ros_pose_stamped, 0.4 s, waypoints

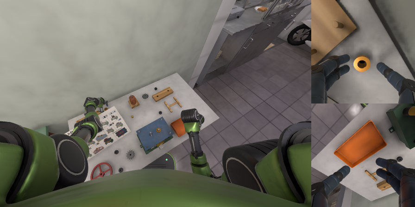R 372 -253 238, 24 -1 -97, 7 100 0, 50, tips 0 -34 146, 12 33 146, -12 33 147. L 588 501 30, 0 0 -100, 98 -20 0, 52, tips 0 35 146, 12 -34 146, -12 -33 146. Base. Head 0 60. Camera 100 1 974, 50 0 -87, 0 -100 0
right_pose: {position: {x: 0.3724, y: -0.2534, z: 0.2381}, orientation: {x: 0.033, y: 0.992, z: -0.002, w: 0.123}}
right_gripper: {position: 0.0497}
right_thumb: {thumb_x: 0.0000, thumb_y: -0.0341, thumb_z: 0.1456}
right_index: {index_x: 0.0115, index_y: 0.0326, index_z: 0.1465}
right_middle: {middle_x: -0.0115, middle_y: 0.0327, middle_z: 0.1465}
left_pose: {position: {x: 0.5884, y: 0.5011, z: 0.0301}, orientation: {x: -0.774, y: -0.633, z: 0.000, w: 0.001}}
left_gripper: {position: 0.0516}
left_thumb: {thumb_x: 0.0000, thumb_y: 0.0352, thumb_z: 0.1457}
left_index: {index_x: 0.0115, index_y: -0.0336, index_z: 0.1463}
left_middle: {middle_x: -0.0115, middle_y: -0.0334, middle_z: 0.1465}
base: {forward: 0.0000, left: 0.0000, turn_left: 0.000}
head: {pan: -0.001, tilt: 1.046}

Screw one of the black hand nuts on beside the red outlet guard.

right_pose: {position: {x: 0.3731, y: -0.2537, z: 0.2383}, orientation: {x: 0.030, y: 0.992, z: 0.000, w: 0.123}}
right_gripper: {position: 0.0487}
right_thumb: {thumb_x: 0.0000, thumb_y: -0.0334, thumb_z: 0.1451}
right_index: {index_x: 0.0115, index_y: 0.0331, index_z: 0.1463}
right_middle: {middle_x: -0.0115, middle_y: 0.0333, middle_z: 0.1463}
left_pose: {position: {x: 0.5884, y: 0.5011, z: 0.0241}, orientation: {x: -0.774, y: -0.633, z: -0.001, w: 0.001}}
left_gripper: {position: 0.0512}
left_thumb: {thumb_x: 0.0000, thumb_y: 0.0329, thumb_z: 0.1457}
left_index: {index_x: 0.0115, index_y: -0.0314, index_z: 0.1463}
left_middle: {middle_x: -0.0115, middle_y: -0.0312, middle_z: 0.1465}
base: {forward: 0.0000, left: -0.0003, turn_left: 0.000}
head: {pan: 0.000, tilt: 1.046}
